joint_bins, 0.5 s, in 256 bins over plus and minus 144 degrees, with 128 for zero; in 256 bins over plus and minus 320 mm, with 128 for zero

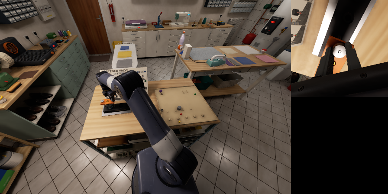R joints -34 58 50 0 72 83, 561 338 144, 0 0 -100, -76 -65 0, 24. Torso joints 591. Base. Head -8 49. Camera 19 143 754, 65 -10 -75, -15 -99 0

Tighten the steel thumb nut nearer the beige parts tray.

128 128 128 128 128 140 33 128 128 128 128 128 128
